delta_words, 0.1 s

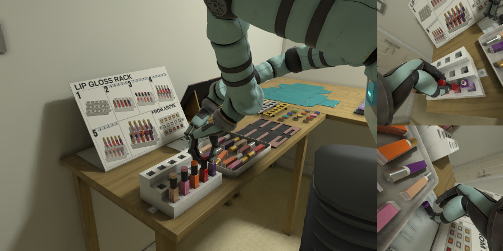R 16 423 946, -28 93 24, -66 0 -75, 25, tips 12 21 105, 18 59 106, 3 58 106. L 40 362 673, 0 100 0, 98 0 -21, 13, tips 13 -24 104, 17 -50 106, 4 -50 105. Base. Camera 466, 0 37 93, 100 0 0

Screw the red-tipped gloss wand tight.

R right 0 open 1t500500500i500501500m500500500 L near 1 cw 20 close 13t501486496i500507497m500503498
